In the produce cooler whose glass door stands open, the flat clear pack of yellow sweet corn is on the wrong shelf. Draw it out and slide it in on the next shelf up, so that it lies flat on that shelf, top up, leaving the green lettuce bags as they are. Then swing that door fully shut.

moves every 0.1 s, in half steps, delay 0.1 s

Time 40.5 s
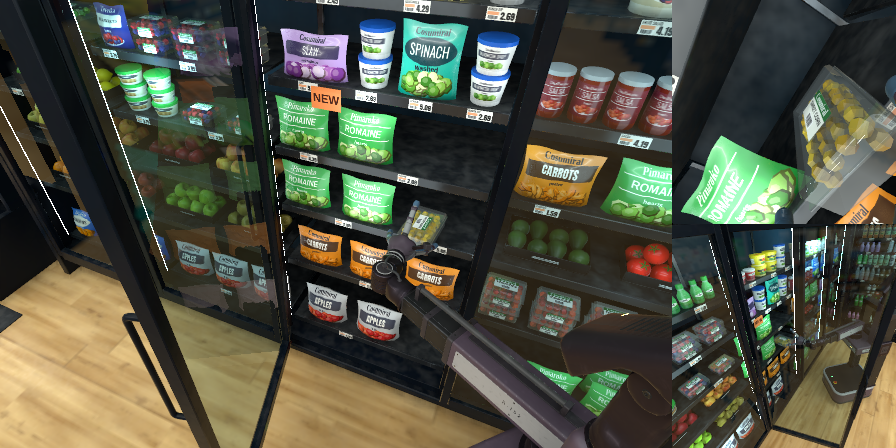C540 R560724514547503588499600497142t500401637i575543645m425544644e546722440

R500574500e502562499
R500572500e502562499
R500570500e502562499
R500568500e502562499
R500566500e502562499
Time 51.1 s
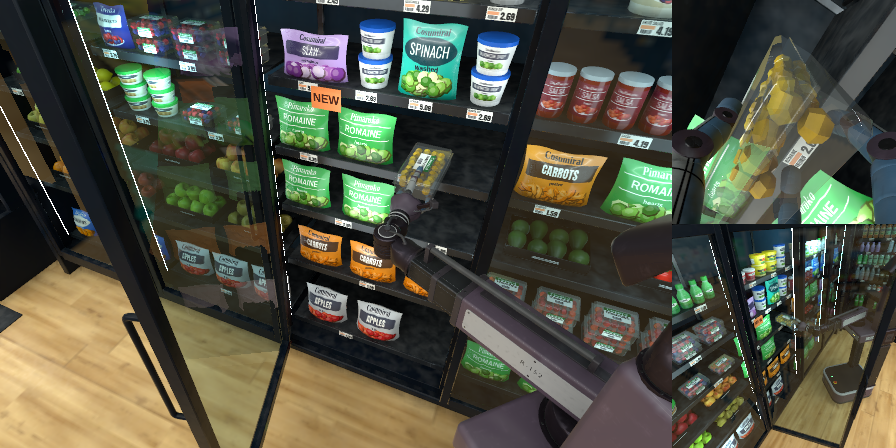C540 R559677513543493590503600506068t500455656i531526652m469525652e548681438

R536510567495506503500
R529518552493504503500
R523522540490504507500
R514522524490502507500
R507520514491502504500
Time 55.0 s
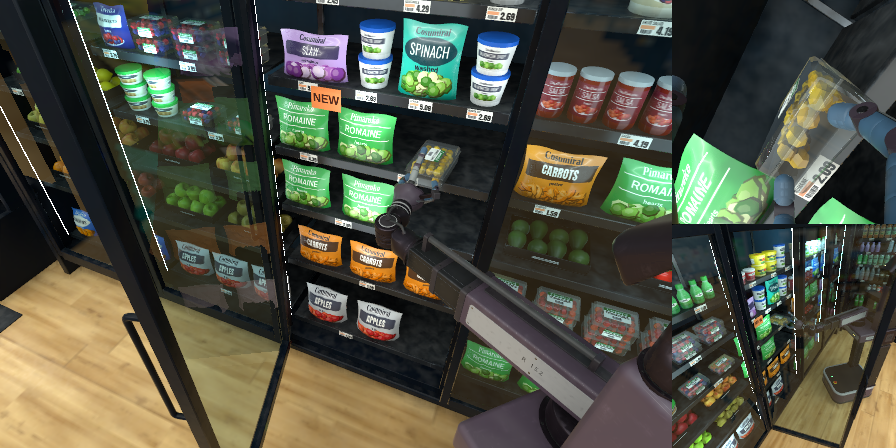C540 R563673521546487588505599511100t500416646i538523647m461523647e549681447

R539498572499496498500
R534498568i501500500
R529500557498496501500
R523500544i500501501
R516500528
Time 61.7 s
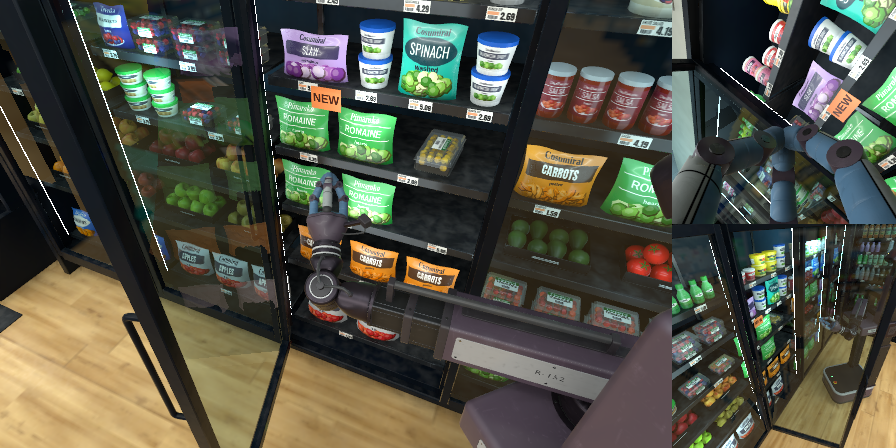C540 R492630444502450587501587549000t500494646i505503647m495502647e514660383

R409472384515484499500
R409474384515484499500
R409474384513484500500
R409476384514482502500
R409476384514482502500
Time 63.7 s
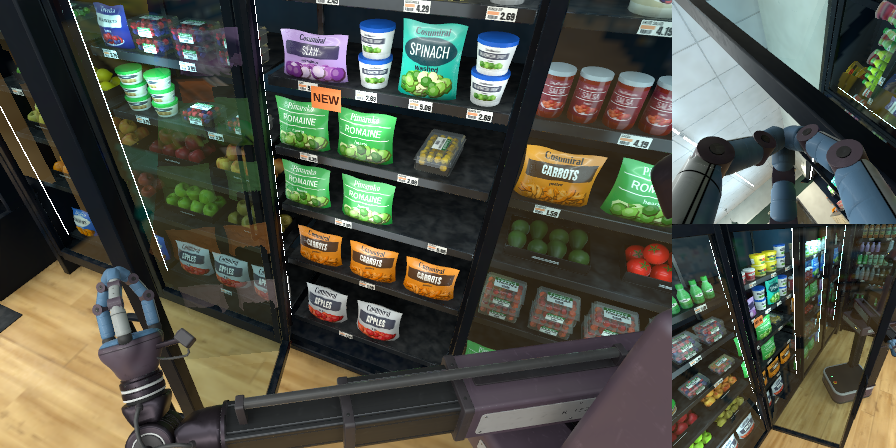C540 R411618362472431566472572563000t500494646i505503647m495502647e454660325

R379520493488494493500
R384528513482496491500
R388534529480500490500
R400538545477502489500
R412542557477508489500
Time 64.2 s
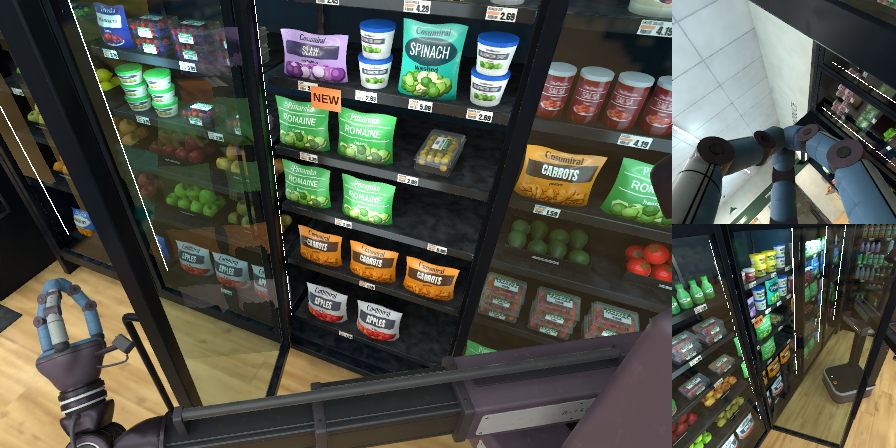C540 R389623364467440573475580555000t500494646i505503647m495502647e434660323

R430546571475512490500
R446550583472516489500
R469554592471522490500
R488554596471526490500
R505552590472528491500
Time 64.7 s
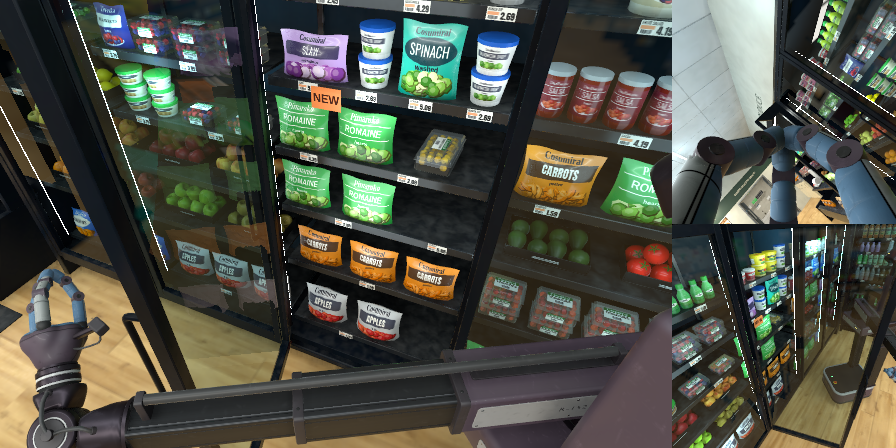C540 R379632379471455584485589543000t500494646i505503647m495502647e423660329

R518550584475528494500
R524542568480524494500
R523532553483520497500
R518522533490514498500
R509512520
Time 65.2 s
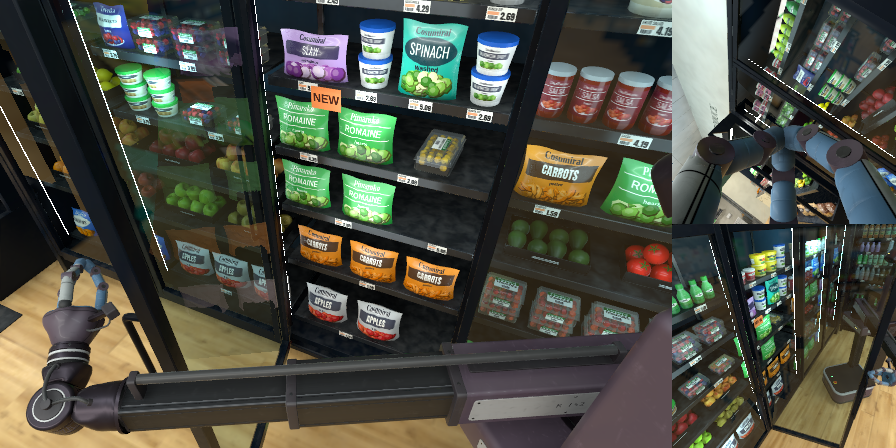C540 R383641394485469594495595530000t500494646i505503647m495502647e417660338

hold
hold
hold
hold
R521498497500502500500
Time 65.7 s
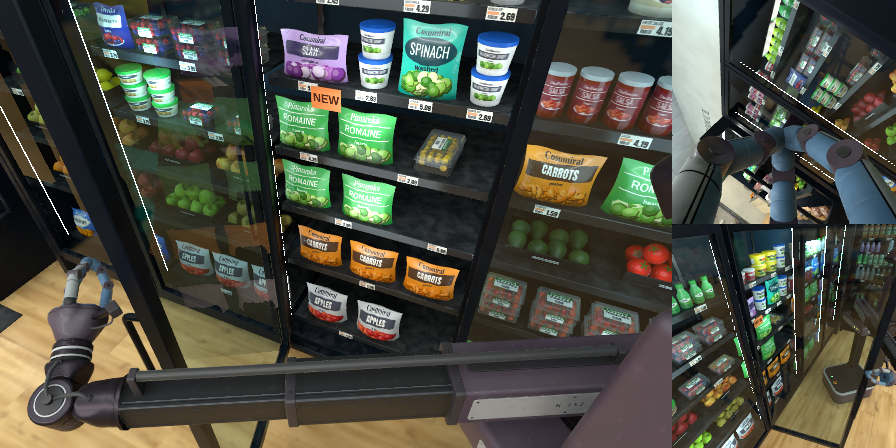C540 R383642395486470594496595530000t500494646i505503647m495502647e417660338

R542496495500506500500
R565494491503508501500
R578492492503510501500
R588492489504512500500
R597492489504514500500
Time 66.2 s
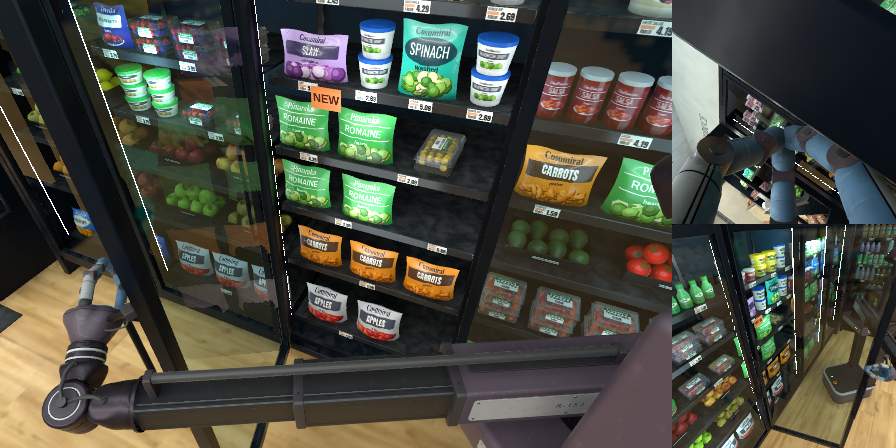C540 R394641394491468594497595531000t500494646i504503647m495502647e425660337

R614490488504516500500
R623488488504516500500
R626492491504516498500
R632492493502518499500
R640492496503520501500
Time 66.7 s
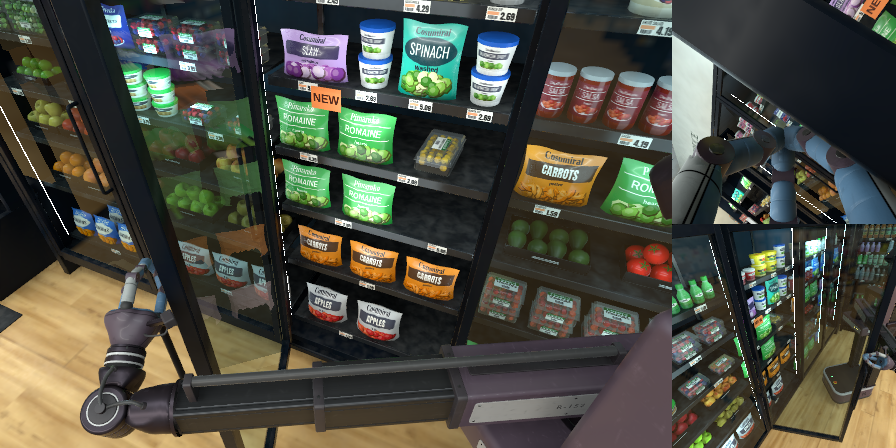C540 R417640392501466594501594534000t500494646i504503647m495502647e441660336

R648492499503520501500
R652492503504520500500
R653494509504520498500
R651496515504520498500
R649498520502520499500
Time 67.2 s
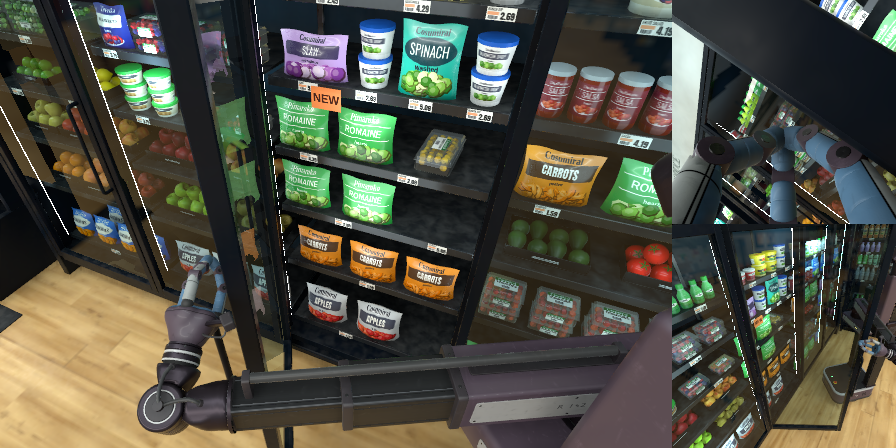C540 R447638392514464592505593535000t500494646i504503647m495502647e463660338

R647498525502520499500
R647498530502520499500
R648496536500520500500
R646498541500520500500
R644498547500520500500
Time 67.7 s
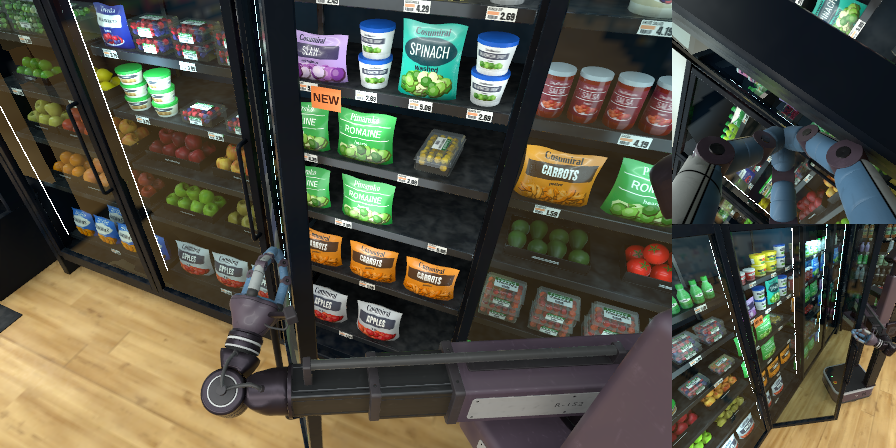C540 R475638398526463589510593535000t500494646i504503647m495502647e485660344

R642498552500520500500
R641500559502520499500
R638500563500518500500
R636500568500520500500
R627500568500518500500
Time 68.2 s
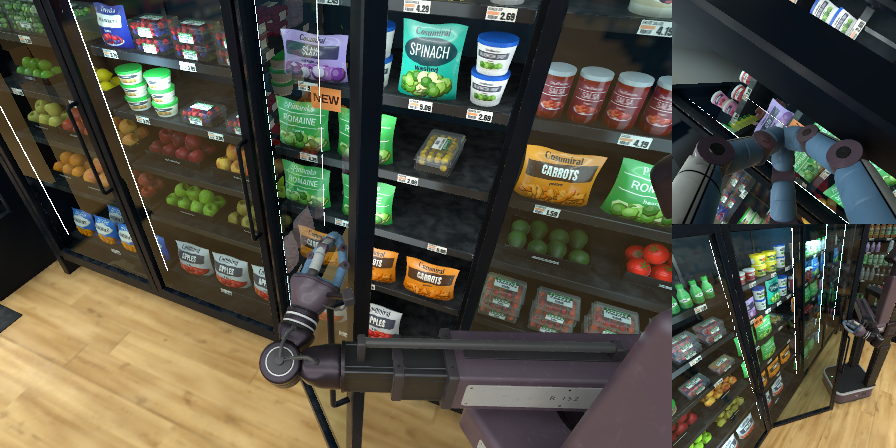C540 R503637409537463585515593534000t500494646i504503647m495502647e505660356

R593500551500514500500
hold
R520502510
hold
hold
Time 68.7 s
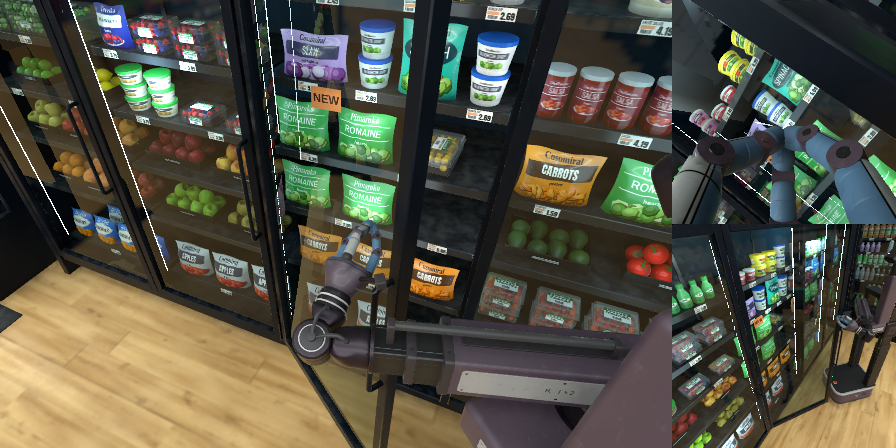C540 R515637415543463583517593532000t500494646i504503647m495502647e514660362

hold
hold
hold
hold
hold
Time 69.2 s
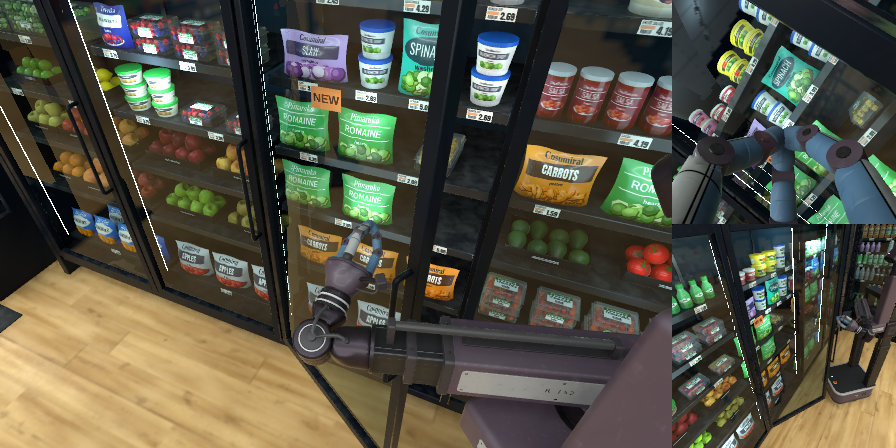C540 R515638415543464583517593532000t500494646i504503647m495502647e514660362

hold
R537502527500506500500
R574502553500512500500
R606504578498518501500
R615504589498518501500
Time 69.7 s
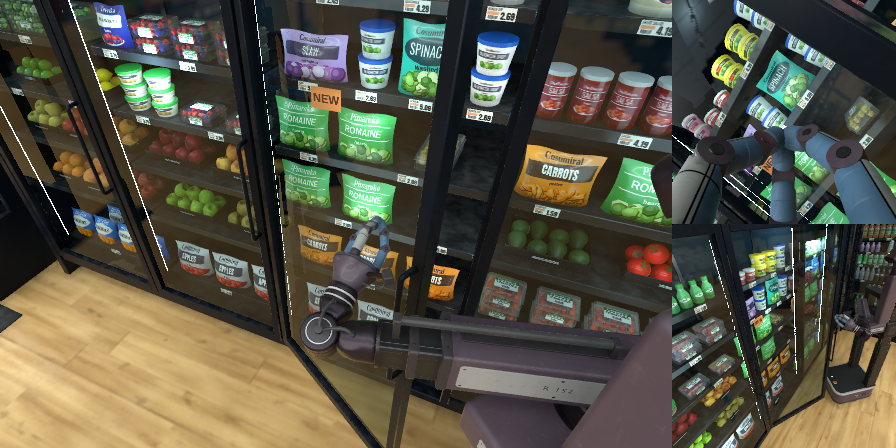C540 R524638422547464581518593531000t500494646i504503647m495502647e520660367

R614506594498518501500
R612506600498516501500
R606506607498516501500
R614508619497514504500i466481465
R610510625497512504500
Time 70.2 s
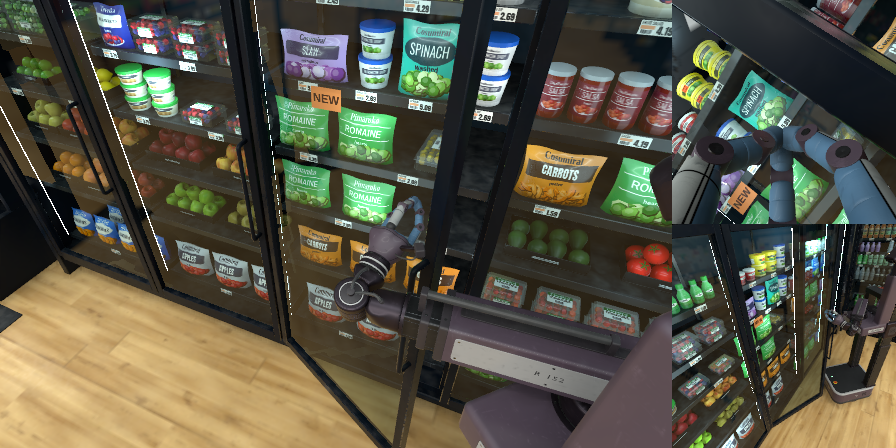C540 R542638438555465576521594528000t500493646i504502646m494501647e531660381

R597510620496510502500i465480465
R586508612496508502500
R583508609
R576508604497504504500
R569508598
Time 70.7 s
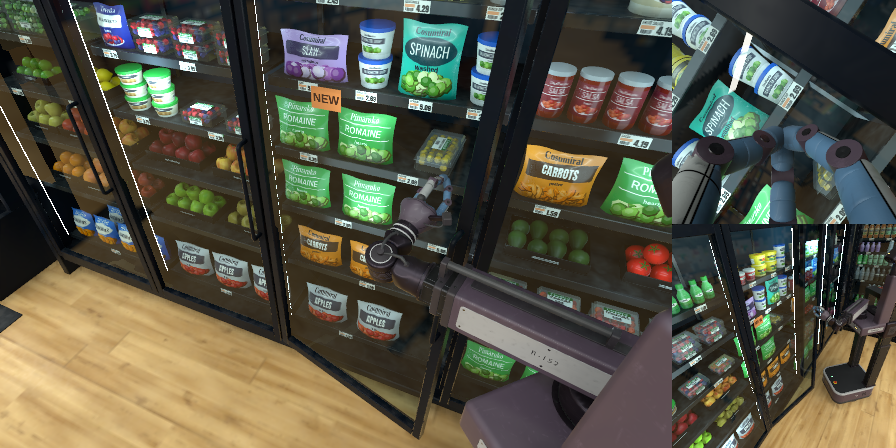C540 R563640463561468573521595525000t500494646i504502647m495502647e546660403

R561508591
R556508586496500502500
R552508582
R544506574
R538506566498500501500
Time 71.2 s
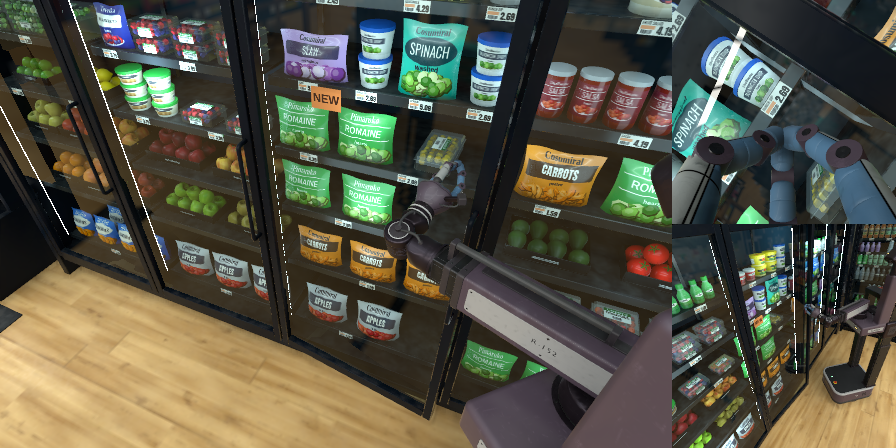C540 R574641480561469573520595523000t500494646i504502647m495502647e553660417

R534506557498500501500
R528504549
R522504542499498503500
R519502535
R516502528
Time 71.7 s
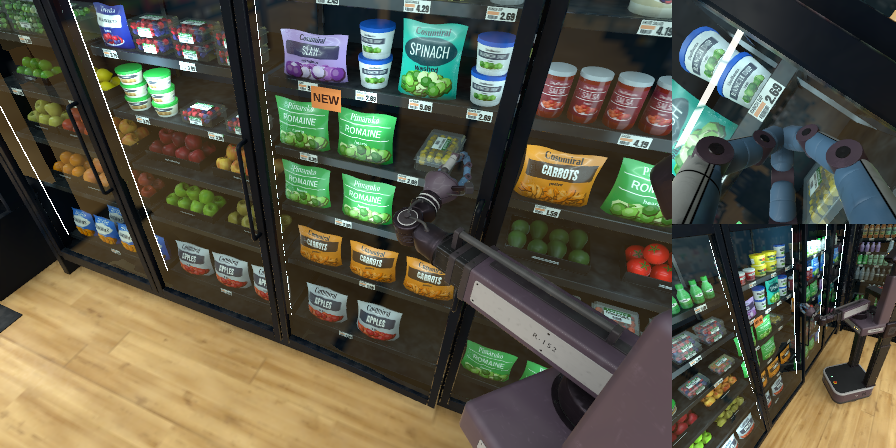C540 R580642490561470573519596523000t500494646i504502647m495502647e557660425

R510500517498500501500
hold
hold
hold
hold
R488500479t500521487i471483474m530484474
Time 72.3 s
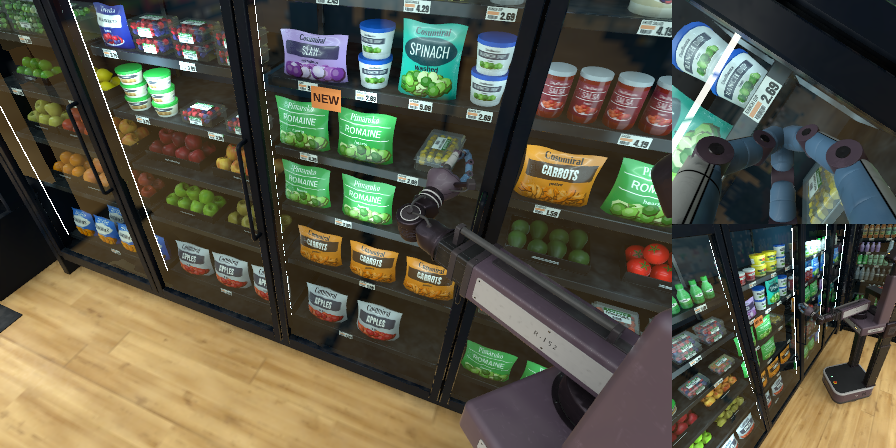C540 R581642492561471573518596522000t500494646i504502647m495502647e558660427

R475500457t500487505i503502501m498502501
R460500430t500442507i549529506m452529506
R452500417t500430502i566539500m435539500
R445500409t500448497
R445500407t500471492i531518492m469518492
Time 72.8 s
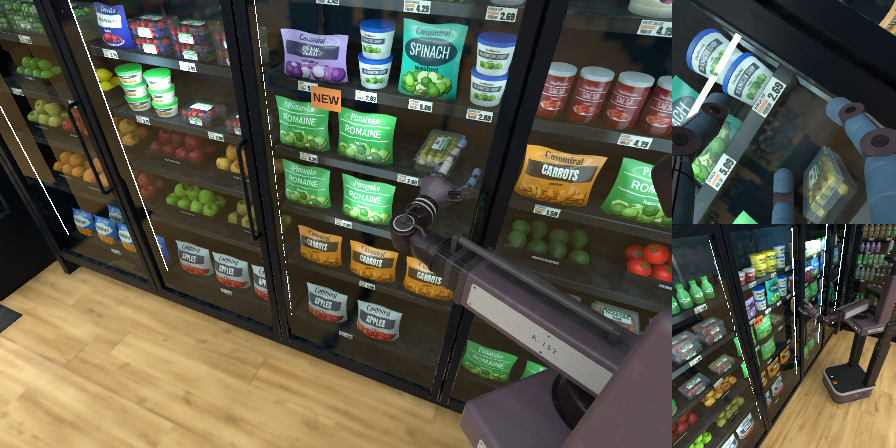C540 R574642480561471574518596522123t500429651i560535652m440534652e553660416

R448500414m489507495
R455500424
R470500450
R484500472t500501500
Rt500501500
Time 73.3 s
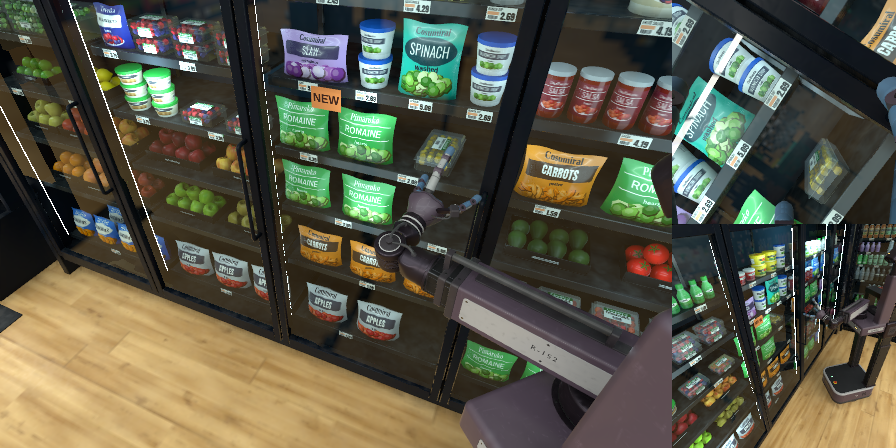C540 R566642466561471574518596522142t500417646i571541647m429541647e547660405

hold
hold
hold
hold
hold
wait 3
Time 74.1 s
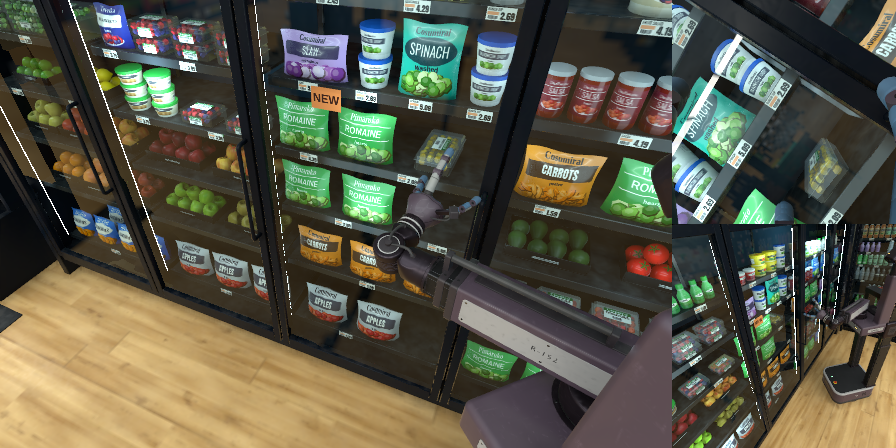C540 R566642466562471573518596522142t500418646i571541647m429541647e547660405

hold
hold
hold
hold
hold
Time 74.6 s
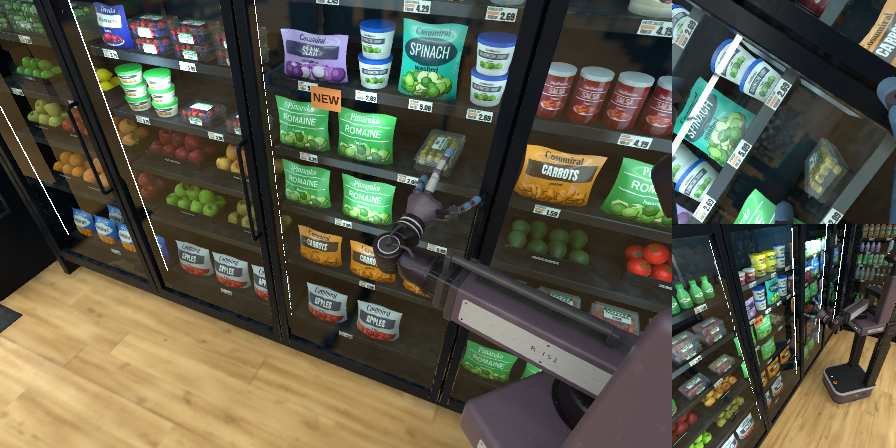C540 R566642466562471573518596522142t500418647i571541647m429541647e547660405

hold
hold
hold
hold
hold
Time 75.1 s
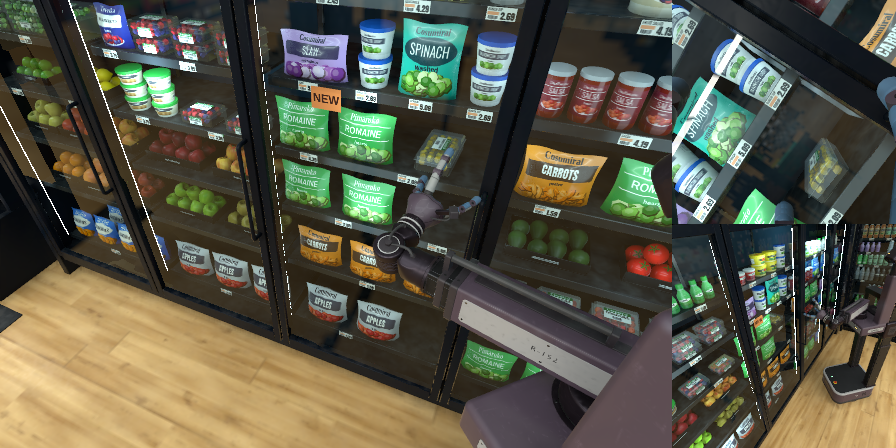C540 R566642466562471573518596522142t500418647i571541647m429541647e547660405

done
